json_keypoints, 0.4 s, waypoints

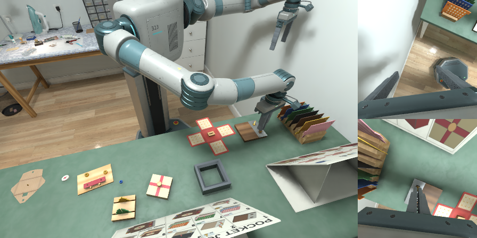R 649 107 48, 0 -1 -100, -26 -96 1, 3. L 453 552 244, 0 0 -100, 0 -100 0, 128. Base. Camera 804 -549 707, -52 46 -72, 70 71 -4
{"right": {"points": [649.1, 107.6, 167.5, 652.0, 118.0, 47.5, 645.9, 95.6, 47.6]}, "left": {"points": [452.8, 552.2, 363.8, 452.5, 477.9, 244.0, 452.5, 625.9, 243.6]}, "base": [0.0, 0.0, 0.000]}

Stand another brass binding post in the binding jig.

{"right": {"points": [649.2, 107.0, 156.2, 651.8, 116.1, 36.1, 646.5, 96.6, 36.3]}, "left": {"points": [452.8, 552.1, 363.7, 452.7, 478.0, 243.8, 452.7, 626.0, 243.6]}, "base": [0.0, 0.0, 0.001]}
